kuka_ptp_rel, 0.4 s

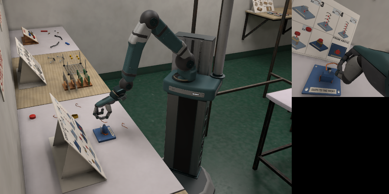R joints 40 36 128 -33 25, 475 -315 84, 35 4 -94, 49 -86 14, 0, tips 18 39 106, 19 51 108, 6 45 62. Torso joints 705. Base. Camera 1541 435 916, -80 -37 -47, -42 91 2

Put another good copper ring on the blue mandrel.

PTP_REL {A1 -0.33, A2 1.31, A3 -0.02, A4 -1.56, A5 0.06}
SET_thumb({thumb_x -0.1, thumb_y -5.9, thumb_z 3.5})
SET_index({index_x -1.2, index_y 5.5, index_z 3.5})
